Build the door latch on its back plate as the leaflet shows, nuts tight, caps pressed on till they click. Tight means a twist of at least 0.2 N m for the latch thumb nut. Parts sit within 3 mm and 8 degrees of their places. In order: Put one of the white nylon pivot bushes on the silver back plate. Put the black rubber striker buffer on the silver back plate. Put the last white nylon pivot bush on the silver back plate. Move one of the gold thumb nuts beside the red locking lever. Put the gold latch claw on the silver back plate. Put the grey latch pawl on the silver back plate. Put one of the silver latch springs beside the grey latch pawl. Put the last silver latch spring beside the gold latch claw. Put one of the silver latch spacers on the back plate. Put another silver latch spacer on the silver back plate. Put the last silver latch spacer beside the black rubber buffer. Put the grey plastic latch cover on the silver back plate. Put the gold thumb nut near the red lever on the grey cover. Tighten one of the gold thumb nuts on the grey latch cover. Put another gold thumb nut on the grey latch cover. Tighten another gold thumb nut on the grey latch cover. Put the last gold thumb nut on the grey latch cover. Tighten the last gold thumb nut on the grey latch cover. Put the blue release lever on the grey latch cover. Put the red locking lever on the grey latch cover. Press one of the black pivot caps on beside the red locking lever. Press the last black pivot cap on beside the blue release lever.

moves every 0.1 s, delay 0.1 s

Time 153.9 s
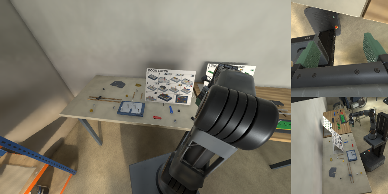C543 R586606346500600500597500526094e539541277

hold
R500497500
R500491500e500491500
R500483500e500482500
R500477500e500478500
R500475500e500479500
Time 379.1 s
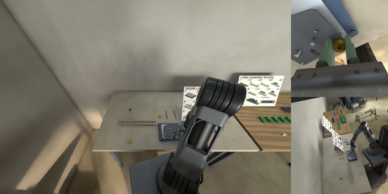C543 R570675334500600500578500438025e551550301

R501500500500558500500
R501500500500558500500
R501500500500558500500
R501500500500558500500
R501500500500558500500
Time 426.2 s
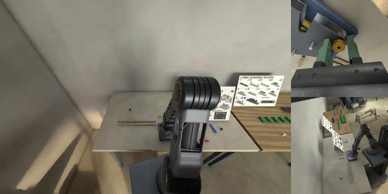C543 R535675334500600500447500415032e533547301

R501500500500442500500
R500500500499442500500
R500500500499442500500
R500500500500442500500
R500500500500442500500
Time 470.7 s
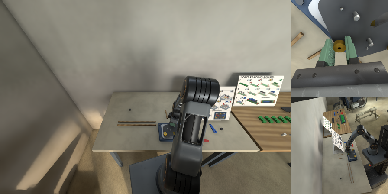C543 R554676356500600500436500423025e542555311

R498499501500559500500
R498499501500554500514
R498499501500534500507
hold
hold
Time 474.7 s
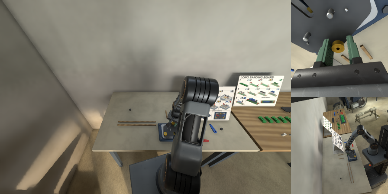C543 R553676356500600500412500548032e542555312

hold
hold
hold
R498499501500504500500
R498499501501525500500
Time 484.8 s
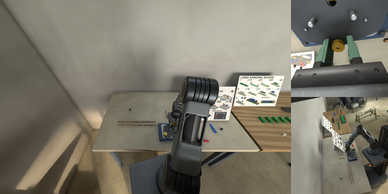C543 R553676356500600500400500498032e543555312

hold
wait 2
R500500500500476500500
R500500500500452500500
R500500500500444500500
R500500500500443500500
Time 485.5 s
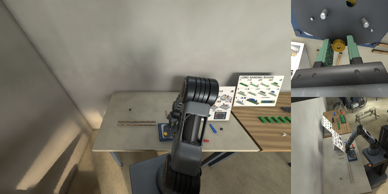C543 R553676356500600500417500444032e543555312

R500500500500442500500
R500500500500442500500
R500500500500443500500
R500500500500443500500
R500500500500443500500
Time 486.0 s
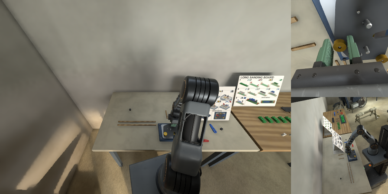C543 R553676356500600500512500401032e543555312

R499500500500443500500
R500500500500443500500
R500500500500443500500
R501500500500443500500
R501500500500443500500
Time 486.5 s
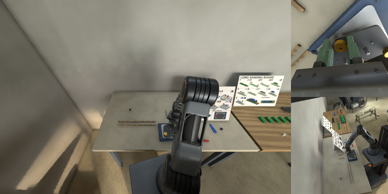C543 R553676356500600500594500465032e543555312

R500500500500443500500
R500500500500443500500
R500500500500443500500
R500500500500443500500
R500500500500443499500
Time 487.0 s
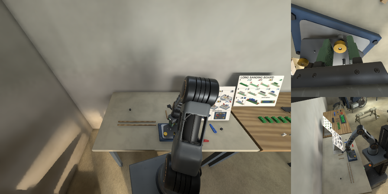C543 R554676356499600500574500567032e543555312

R499500500500443499500
R499500500500443500500
R500500500500443500500
R501500500500443500500
R501500500500447500500
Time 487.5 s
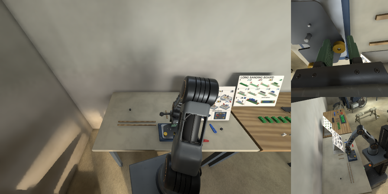C543 R554676356500600500475500597032e543555312

R501500500500467500500
R500500500500489500468
hold
hold
hold
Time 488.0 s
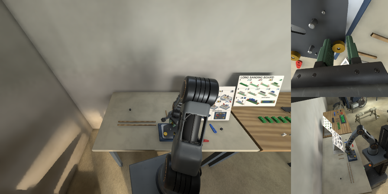C543 R554676356500600500448500586025e543555312

hold
hold
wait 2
R499500501500523500500
R499500501500547500500
R499500501500555500500
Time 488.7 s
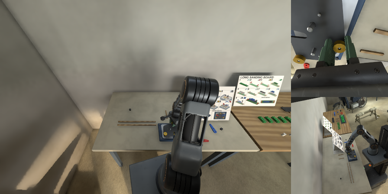C543 R554676356500600500480500598025e543555312

R499499501500556500500
R500500501500556500500
R500500501500556500500
R499500501500556500500
R499500501500556500500
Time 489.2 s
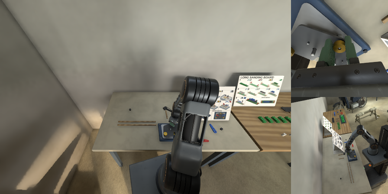C543 R554676356500600500575500566025e543555312

R499500501500556500500
R498500500500556500500
R498500501500556500500
R498500501500556500500
R498500501500555500500
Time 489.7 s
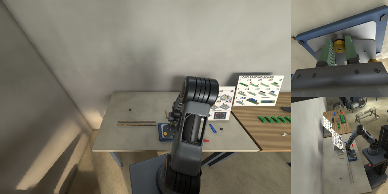C543 R554676356500600500594500466025e543555312

R498500501500555500500
R498500501500556500500
R498500501500554500500
R498500501500546500500
R498499500500538500500
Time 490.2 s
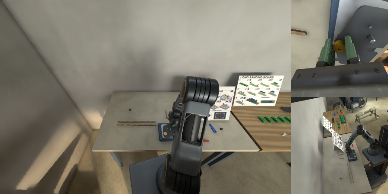C543 R554676356500600500523500403024e543555312

R499500501500535500500
R499500501500533500500
R499500501501525500500
R499500501501517500500
R500500500500493500500
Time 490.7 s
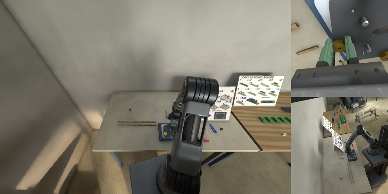C543 R554676356500600500473500404024e543555312

hold
hold
hold
hold
R500500500500509500500
R500501501500519500500
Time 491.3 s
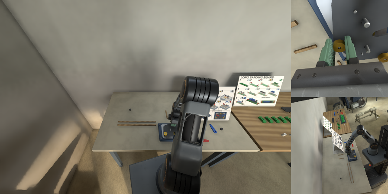C543 R554676356500600500479500402024e543555312

R500501500500524500500
R500500500500525500500
R500500500500526500500
R500500499500526500500
R500500499500526500500
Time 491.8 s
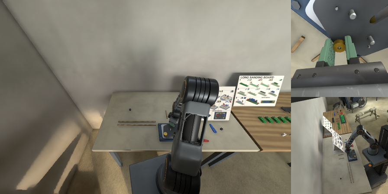C543 R554676356500600500439500421025e543555312

R500501499500524500500
R500501499500514500500
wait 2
R500500500500500500514
R500500500500500500507
hold
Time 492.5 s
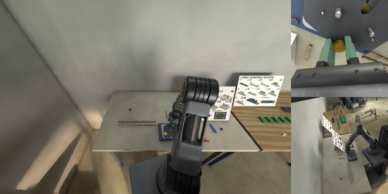C543 R554676356500600500423500437025e543555312

hold
hold
hold
R500499500
R500491500
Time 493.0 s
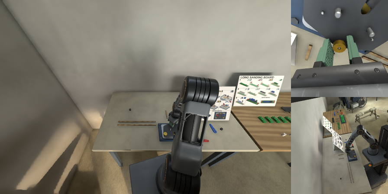C543 R554676356500600500423500437032e543555312

R502482501500499500504
R512480501500494500500
R523484500499487500500
R531491498499477500500
R535497497500468500500
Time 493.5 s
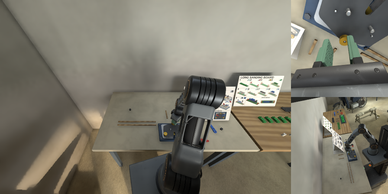C543 R561668356500600500433500426036e545552306

R537500496500464500500
R537502497500463500500
R536502497500463500500
R537502496500463500500
R538503497500463500500
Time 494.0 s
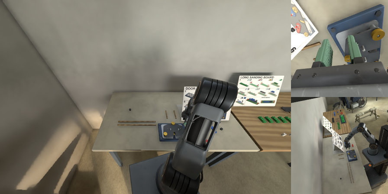C543 R581669354500600500495500400036e555555306

R538504498500463499500
R537507498500463499500
R536509498500463499500
R537508497500462500500
R538507496500463500500
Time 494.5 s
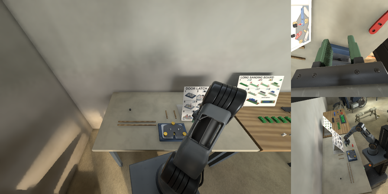C543 R602672353500600500561500421036e566561308

R537507497500463499500
R536508498500463499500
R535508498500463500500
R536508497500463500500
R538510496500467499500
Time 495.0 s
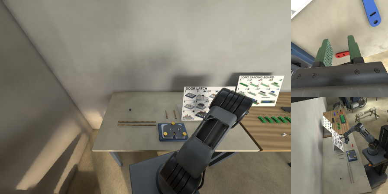C543 R622676351500600500598500480036e578570309

R539512497500473499500
R531515498500484500500
R522517498500494500500
R512514499
R504509500
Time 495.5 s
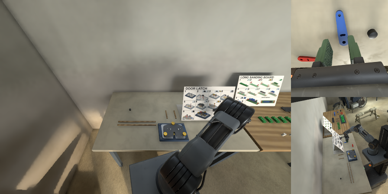C543 R639684350500600500599501514036e587582309

R501504500
R500502500
hold
hold
hold
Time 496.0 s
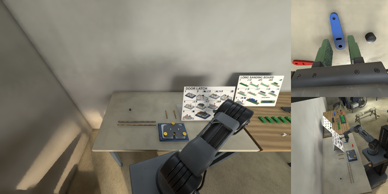C543 R639686350500600500599500513036e587583309

hold
R500501500
R500504500
R500506500501501500500
R500506501
R500505501
R500505501
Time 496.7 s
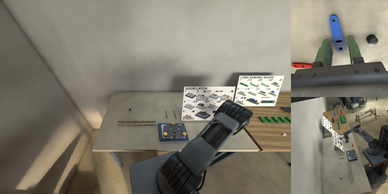C543 R639688350500600500599500513036e588584310

R500504500
R500502500
R500501500
R500500500500500500465
R500500500
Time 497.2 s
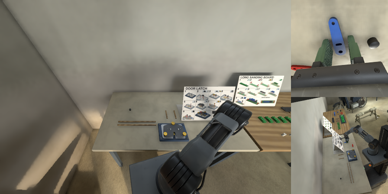C543 R639690350500600501599500513036e588585310

hold
hold
hold
hold
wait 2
R501490500
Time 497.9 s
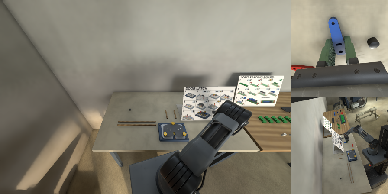C543 R639690350500600501599500513023e588585310

R500480500
R493470498500504500500
R483467497500510500500
R468473497500518500500
R454482498499525500500
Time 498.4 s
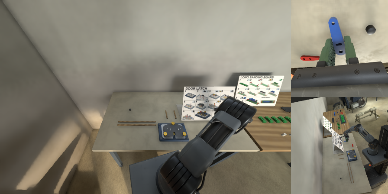C543 R634677349501600501600499502023e581572307

R448487498499528501500
R447489497500528501500
R447491495500528501500
R447492495500528501500
R446494496500528500500
